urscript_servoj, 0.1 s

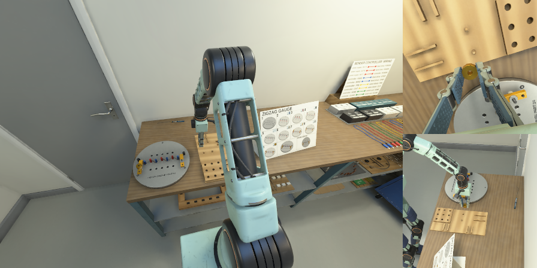R joints -2 38 -2 96 1 45 -86, 555 8 90, 0 0 -100, -100 7 0, 27. Torso joints 442. Base. Camera 1 119 694, 71 -15 -69, -20 -98 0
servoj([-0.0370, 0.6682, -0.0280, 1.6758, 0.0231, 0.7936, -1.4974])
rq_move(205)
set_torso([0.442])
set_base([0.000, 0.000, 0.0000])

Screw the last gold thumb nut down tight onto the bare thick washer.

servoj([-0.0032, 0.6494, 0.0653, 1.7113, -0.0551, 0.7836, -1.7498])
rq_move(224)
